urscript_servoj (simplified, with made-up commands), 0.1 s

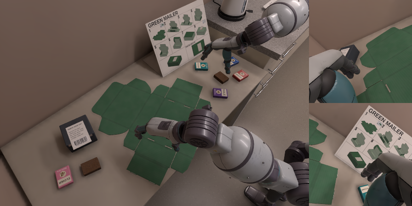R joints 80 18 -89 100 33 -84 85, 662 131 959, 0 0 -100, 100 0 0, 119, tips 21 -13 152, 30 130 154, 6 130 155. L joints 21 19 35 107 17 -86 -8, 572 617 946, 5 2 -100, -93 -37 -5, 119, tips 21 14 152, 30 -130 154, 6 -130 154. Torso joints 554. Base. Camera 352 860 1628, 42 -42 -81, -70 -71 0
right: servoj([1.3982, 0.3065, -1.5530, 1.7459, 0.5814, -1.4711, 1.4851])
right: rq_move(0)
right: set_thumb([0.021, -0.013, 0.152])
right: set_index([0.030, 0.130, 0.154])
right: set_middle([0.006, 0.130, 0.155])
left: servoj([0.3624, 0.3273, 0.6099, 1.8602, 0.3022, -1.5026, -0.1458])
left: rq_move(0)
left: set_thumb([0.021, 0.014, 0.152])
left: set_index([0.030, -0.130, 0.154])
left: set_middle([0.006, -0.130, 0.154])
set_torso([0.554])
set_base([0.000, 0.000, 0.0000])

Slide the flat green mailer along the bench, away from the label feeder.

right: servoj([1.3984, 0.3051, -1.5533, 1.7463, 0.5810, -1.4727, 1.4860])
left: servoj([0.3619, 0.3279, 0.6112, 1.8596, 0.3034, -1.5025, -0.1465])
left: set_thumb([0.021, 0.013, 0.152])
set_base([0.016, -0.025, 0.0166])
